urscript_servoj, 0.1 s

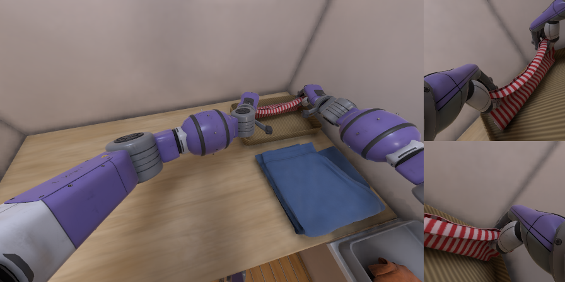R joints 68 52 -54 70 13 -16 56, 688 -384 877, 52 -2 -86, 86 -3 52, 0, tips 15 40 123, 21 55 125, 4 55 125, -12 50 121. L joints 79 0 -79 69 -12 -51 77, 631 -160 880, 50 -15 -85, -82 25 -52, 0, tips 16 -40 123, 24 -55 125, 6 -55 124, -10 -43 56. Torso joints 441. Base. Head 0 54. Camera 155 0 1315, 58 0 -81, 0 -100 0
servoj([1.1838, 0.9019, -0.9392, 1.2183, 0.2333, -0.2832, 0.9831]) # right
rq_move(255) # right
set_thumb([0.015, 0.040, 0.123]) # right
set_index([0.021, 0.055, 0.125]) # right
set_middle([0.004, 0.055, 0.125]) # right
set_ring([-0.012, 0.050, 0.121]) # right
servoj([1.3834, -0.0025, -1.3835, 1.1995, -0.2110, -0.8969, 1.3456]) # left
rq_move(255) # left
set_thumb([0.016, -0.040, 0.123]) # left
set_index([0.024, -0.055, 0.125]) # left
set_middle([0.006, -0.055, 0.124]) # left
set_ring([-0.010, -0.043, 0.056]) # left
set_torso([0.441])
set_base([0.000, 0.000, 0.0000])
set_head([-0.0014, 0.9479])

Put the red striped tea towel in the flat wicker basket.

servoj([1.1739, 0.9183, -0.9495, 1.2346, 0.2409, -0.2882, 0.9897]) # right
set_thumb([0.017, 0.053, 0.118]) # right
set_index([0.020, 0.046, 0.122]) # right
set_middle([0.004, 0.052, 0.123]) # right
set_ring([-0.012, 0.050, 0.122]) # right
servoj([1.3741, -0.0055, -1.3868, 1.2104, -0.1893, -0.9166, 1.3295]) # left
set_thumb([0.016, -0.052, 0.118]) # left
set_index([0.022, -0.047, 0.122]) # left
set_middle([0.005, -0.049, 0.121]) # left
set_base([0.000, 0.000, 0.0001])
set_head([-0.0014, 0.9467])
